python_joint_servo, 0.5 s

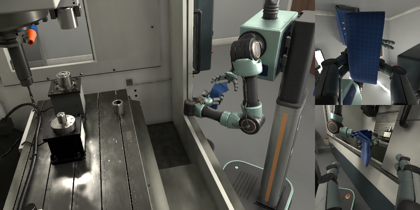R joints -22 26 101 -67 87 156, 286 -130 861, -4 100 -3, 98 4 21, 126, tips 0 -75 146, 12 74 147, -12 74 147. L joints -19 3 109 -93 99 -11, 273 22 874, -17 -98 -11, 96 -19 19, 22, tips 0 11 140, 12 -29 145, -12 -28 146. Torso joints 691. Camera -271 1345 1693, 50 -69 -53, -83 -56 -5
right.servo_j([-0.380, 0.448, 1.760, -1.171, 1.517, 2.726])
right.gripper.move(0.126)
right.move_thumb(0.000, -0.075, 0.146)
right.move_index(0.012, 0.074, 0.147)
right.move_middle(-0.012, 0.074, 0.147)
left.servo_j([-0.323, 0.058, 1.903, -1.626, 1.725, -0.199])
left.gripper.move(0.022)
left.move_thumb(0.000, 0.011, 0.140)
left.move_index(0.012, -0.029, 0.145)
left.move_middle(-0.012, -0.028, 0.146)
torso.move(0.691)

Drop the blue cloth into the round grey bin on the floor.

right.servo_j([-0.389, 0.278, 1.812, -1.339, 1.535, 2.777])
right.gripper.move(0.109)
right.move_thumb(0.000, -0.059, 0.149)
right.move_index(0.012, 0.061, 0.150)
right.move_middle(-0.012, 0.061, 0.150)
left.gripper.move(0.007)
left.move_thumb(0.000, -0.005, 0.134)
left.move_index(0.012, -0.011, 0.140)
left.move_middle(-0.012, -0.007, 0.140)
